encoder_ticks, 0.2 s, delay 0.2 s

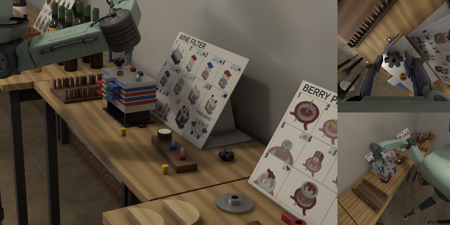R joints 20 105 -71 115 -68 100 25, 532 266 186, 0 0 -100, 96 -27 0, 54. Torso joints 592. Base. Camera 664 -1549 655, 2 94 -34, 100 -1 3
2275,3243,1244,3360,1278,3188,2337,54,592,0,0,2048

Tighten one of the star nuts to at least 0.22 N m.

2271,3234,1249,3360,1272,3198,1756,54,592,0,0,2048
